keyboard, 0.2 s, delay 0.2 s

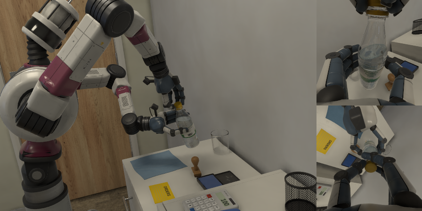R 18 375 1214, 24 93 30, 44 -37 82, 19, tips 0 -16 143, 23 -8 139, 0 21 147, -23 19 147. L 54 467 1246, 98 2 -22, -21 36 -91, 51, tips 0 41 145, 23 -28 145, 0 -29 146, -23 -29 146. Camera 668, -4 29 96, 99 12 0

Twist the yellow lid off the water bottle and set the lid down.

R> d2 s3 k5 q20 l7 x15 thumb 0 -1 1 ring 0 -1 -1 L> x14
